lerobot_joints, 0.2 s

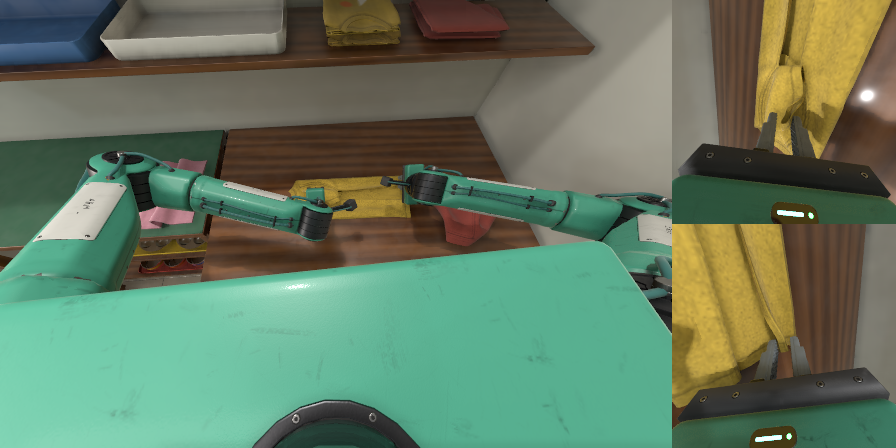R joints 44 59 -76 122 16 -67 -12, 547 -274 794, 65 -3 -76, 76 -3 65, 18. L joints 69 20 -110 118 15 -90 18, 498 8 802, 71 -3 -71, -71 3 -71, 20. Torso joints 627. Base. Camera 117 -9 1397, 44 -5 -89, -11 -99 0
{"right_j1.pos": 43.8, "right_j2.pos": 58.7, "right_j3.pos": -76.3, "right_j4.pos": 121.6, "right_j5.pos": 15.5, "right_j6.pos": -66.8, "right_j7.pos": -12.3, "right_grip.pos": 16, "left_j1.pos": 68.9, "left_j2.pos": 19.5, "left_j3.pos": -109.7, "left_j4.pos": 117.6, "left_j5.pos": 15.5, "left_j6.pos": -89.6, "left_j7.pos": 18.0, "left_grip.pos": 18, "t1.pos": 627.1, "forward.pos": 0.0, "left.pos": 0.0, "turn_left.pos": 0.0}

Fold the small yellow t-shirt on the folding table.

{"right_j1.pos": 48.0, "right_j2.pos": 58.6, "right_j3.pos": -75.4, "right_j4.pos": 121.5, "right_j5.pos": 30.1, "right_j6.pos": -70.7, "right_j7.pos": -18.0, "right_grip.pos": 18, "left_j1.pos": 69.0, "left_j2.pos": 19.6, "left_j3.pos": -109.2, "left_j4.pos": 119.8, "left_j5.pos": 15.9, "left_j6.pos": -91.8, "left_j7.pos": 18.4, "left_grip.pos": 20, "t1.pos": 627.0, "forward.pos": 0.1, "left.pos": 0.0, "turn_left.pos": 0.0}
